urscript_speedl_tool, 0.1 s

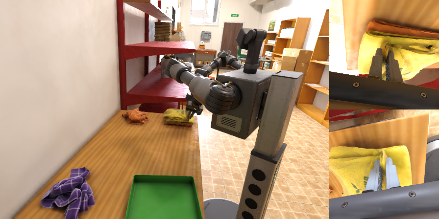R 209 538 1417, -27 96 2, 96 27 -8, 9. L 198 539 1280, -24 89 40, -96 -27 2, 8. Base. Camera 1414, 2 36 93, 100 -4 0

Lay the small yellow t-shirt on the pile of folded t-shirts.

speedl(in_tool([0.001, 0.051, 0.014, 0.08, -0.06, 0.03]), a=5) # right
rq_move(241) # right
speedl(in_tool([0.005, -0.051, 0.013, -0.11, 0.05, 0.03]), a=5) # left
rq_move(244) # left
set_base([0.000, 0.000, 0.00])
